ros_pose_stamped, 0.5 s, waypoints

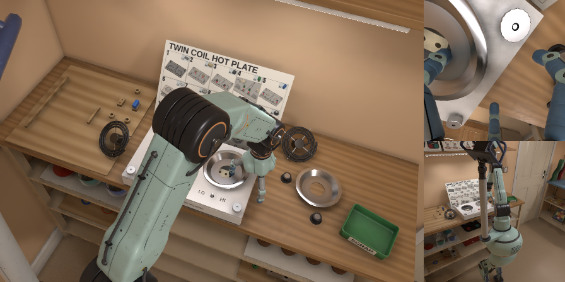R 430 -178 56, 1 -2 -100, 1 -100 2, 122, tips 0 -71 146, 59 34 147, -59 34 147. Base. Camera -177 -218 1030, 57 17 -80, 35 -94 5
pose: {position: {x: 0.4303, y: -0.1782, z: 0.0557}, orientation: {x: 1.000, y: 0.003, z: 0.005, w: 0.012}}
gripper: {position: 0.1218}
thumb: {thumb_x: 0.0000, thumb_y: -0.0713, thumb_z: 0.1460}
index: {index_x: 0.0585, index_y: 0.0337, index_z: 0.1468}
middle: {middle_x: -0.0589, middle_y: 0.0340, middle_z: 0.1466}
base: {forward: 0.0000, left: 0.0000, turn_left: 0.000}

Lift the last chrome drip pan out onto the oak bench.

pose: {position: {x: 0.4299, y: -0.1785, z: 0.0683}, orientation: {x: 1.000, y: 0.003, z: 0.005, w: -0.002}}
gripper: {position: 0.1166}
thumb: {thumb_x: 0.0000, thumb_y: -0.0623, thumb_z: 0.1470}
index: {index_x: 0.0591, index_y: 0.0344, index_z: 0.1464}
middle: {middle_x: -0.0591, middle_y: 0.0341, middle_z: 0.1466}
